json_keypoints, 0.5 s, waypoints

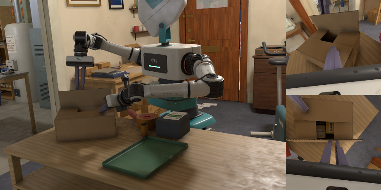R 549 -80 186, 21 16 -97, 79 -61 7, 14. L 524 97 121, 15 -89 -43, -98 -9 -15, 0. Base. Camera 1144 1340 517, -55 -80 -24, -82 57 -6
{"right": {"points": [524.5, -98.5, 301.9, 536.1, -69.7, 184.8, 562.8, -90.1, 187.3]}, "left": {"points": [506.2, 203.9, 172.0, 514.5, 96.0, 119.1, 534.2, 97.9, 122.1]}, "base": [0.0, 0.0, 0.000]}

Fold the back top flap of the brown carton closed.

{"right": {"points": [556.1, -48.3, 243.3, 573.7, -23.2, 126.8, 589.6, -35.3, 128.3]}, "left": {"points": [506.1, 203.6, 167.9, 513.7, 96.5, 113.4, 533.4, 98.3, 116.3]}, "base": [0.1, -0.1, 0.000]}
